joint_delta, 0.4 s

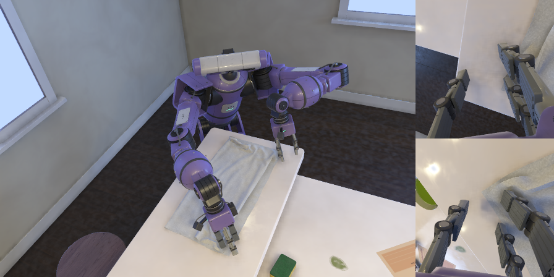R joints 114 54 -59 35 -94 83 97, 845 -296 33, 33 15 -93, -94 3 -33, 50. L joints 126 68 -75 120 -84 97 60, 520 101 33, 21 14 -97, -32 -92 -20, 51. Torso joints 415. Camera 1471 -482 1111, -73 18 -66, 32 94 -10

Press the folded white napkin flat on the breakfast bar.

R499499501498501498498499 L498506501508500499502500
